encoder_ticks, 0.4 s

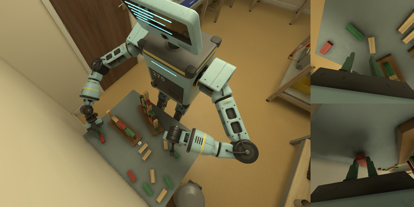R joints 73 39 -87 65 -64 40 -63, 576 -196 25, 26 62 -74, -92 38 0, 24. L joints 75 59 -85 129 -104 86 90, 300 234 109, -11 -4 -99, 34 -94 0, 44. Torso joints 507. Base. Camera 534 324 1009, -36 -34 -87, -65 76 -3
2874,2486,1056,2792,1318,2505,1328,24,2904,2717,1086,3520,870,3024,3074,44,507,0,0,2048

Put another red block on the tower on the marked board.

3101,2492,893,2951,1170,2651,1611,15,2911,2748,1085,3431,683,2950,2904,44,507,0,0,2048
